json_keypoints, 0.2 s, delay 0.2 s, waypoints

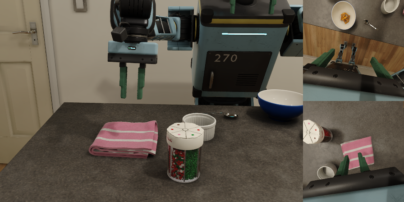R 702 -378 1054, 20 -4 -98, -4 -100 3, 28. L 364 -31 1224, 0 0 -100, 0 -100 0, 110. Camera 1388 -294 1291, -94 -5 -35, -5 100 0
{"right": {"points": [677.9, -373.8, 1171.3, 703.0, -354.3, 1053.1, 701.0, -402.0, 1054.5]}, "left": {"points": [363.8, -31.0, 1344.1, 363.9, -96.1, 1224.2, 363.9, 33.9, 1224.1]}}

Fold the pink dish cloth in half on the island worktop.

{"right": {"points": [679.0, -367.1, 1127.2, 693.5, -345.1, 1007.7, 691.6, -392.8, 1008.2]}, "left": {"points": [364.2, -31.2, 1344.0, 364.2, -96.3, 1224.1, 364.3, 33.7, 1224.0]}}
